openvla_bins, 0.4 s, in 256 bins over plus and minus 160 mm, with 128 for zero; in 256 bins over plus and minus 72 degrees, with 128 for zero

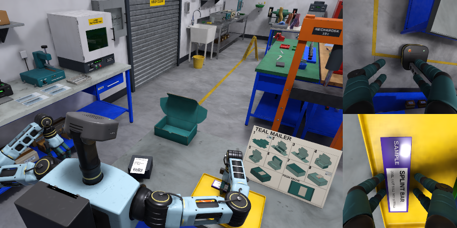R 294 396 1168, -2 86 51, -51 43 -74, 58, tips 19 -38 131, 19 37 131, -19 37 131, -19 -37 131. L -579 226 1160, 14 88 46, 93 3 -35, 59, tips 19 38 131, 19 -37 131, -19 -38 131, -19 38 131. Base. Camera 950, 2 -86 -51

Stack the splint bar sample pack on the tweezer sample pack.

128 128 128 128 128 128 110 128 132 128 128 123 128 128 123 128 128 132 128 128 128 128 128 128 128 135 128 128 128 128 128 128 128 128 128 128 128 128 128 128 128
